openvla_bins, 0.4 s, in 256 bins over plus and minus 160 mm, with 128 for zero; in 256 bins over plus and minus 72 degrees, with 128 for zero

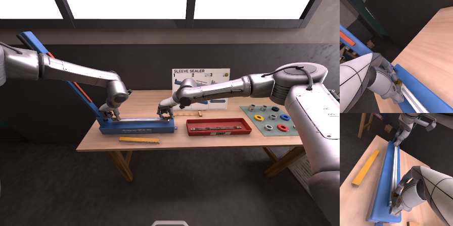R -23 31 674, 0 77 64, -96 -18 22, 3, tips 17 37 122, 19 64 124, 7 48 68, -11 46 60. L -325 39 663, 1 77 64, 96 17 -22, 4, tips 17 -36 121, 19 -64 123, 7 -48 68, -11 -46 60. Base. Head 0 40. Camera 549, 0 -76 -65

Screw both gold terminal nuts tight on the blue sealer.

128 128 128 128 133 132 0 128 128 128 128 128 128 128 128 128 128 128 128 128 128 128 128 128 128 0 128 128 128 128 128 128 128 128 128 128 128 128 128 128 128 128 128
